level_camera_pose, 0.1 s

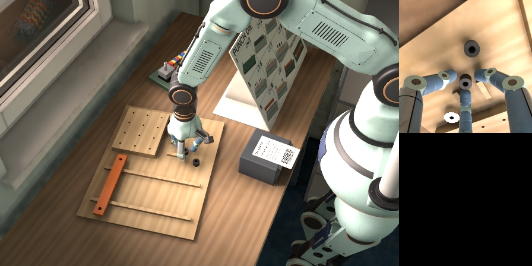R -27 1125 915, 1 100 0, -96 1 -29, 31, tips 0 -23 147, 20 12 147, -20 12 146. Base. Camera 1149, 1 75 66, 100 -1 0
R493781479501600500404501471031t500500500i500500500m500500500 B500500500

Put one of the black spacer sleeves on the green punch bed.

R493781479501600500404501471022t500505500i495497500m504498500
